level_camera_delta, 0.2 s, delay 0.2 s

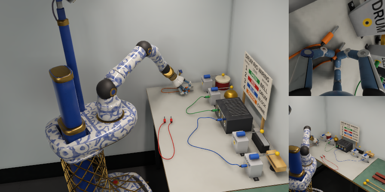R 231 1179 1934, 64 77 3, 43 -32 -85, 9, tips 0 -15 132, 7 4 129, -11 9 132. Base. Camera 1188, -3 53 85, 100 6 0

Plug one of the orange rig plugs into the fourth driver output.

R499496499499500500499t500502499i503502502m500494498 B500500500
